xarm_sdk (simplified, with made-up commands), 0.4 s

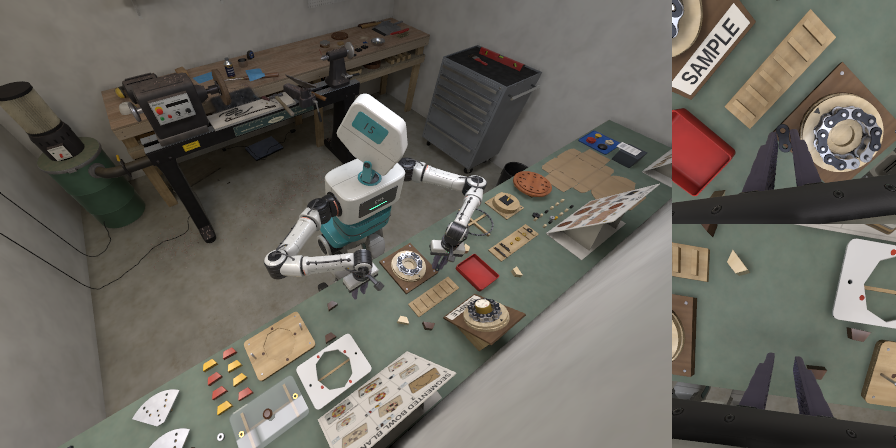R 388 -267 1010, 0 0 -100, 1 -100 0, 30. L 456 123 958, 0 -1 -100, -61 -79 0, 20. Base. Camera 757 -598 2095, -52 32 -79, 54 84 -1
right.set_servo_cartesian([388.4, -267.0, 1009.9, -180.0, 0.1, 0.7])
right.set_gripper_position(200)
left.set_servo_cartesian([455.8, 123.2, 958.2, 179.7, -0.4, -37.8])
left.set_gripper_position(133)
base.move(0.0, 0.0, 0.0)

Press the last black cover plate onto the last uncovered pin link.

right.set_servo_cartesian([388.4, -267.1, 1010.0, -180.0, 0.1, 0.7])
left.set_servo_cartesian([423.0, 110.3, 959.2, 179.7, -0.1, -52.9])
left.set_gripper_position(0)
base.move(0.0, 0.1, 0.0)
